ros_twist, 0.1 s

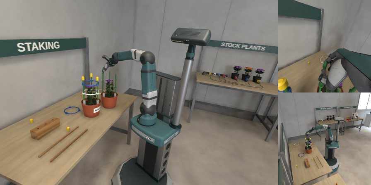R 49 -575 1085, 42 -36 -84, -65 -76 0, 0, tips 18 35 105, 20 56 108, 5 37 72. Base. Camera 819 577 1461, -69 -62 -38, -69 72 9

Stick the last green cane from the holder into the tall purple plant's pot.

twist: {linear: {x: -0.026, y: 0.015, z: -0.026}, angular: {x: -0.04, y: 0.09, z: 0.04}}
gripper: {position: 0.000}
thumb: {thumb_x: 0.000, thumb_y: 0.000, thumb_z: 0.000}
index: {index_x: 0.000, index_y: 0.000, index_z: 0.000}
middle: {middle_x: 0.000, middle_y: 0.000, middle_z: 0.000}
cmd_vel: {linear: {x: 0.000, y: 0.000}, angular: {z: 0.00}}
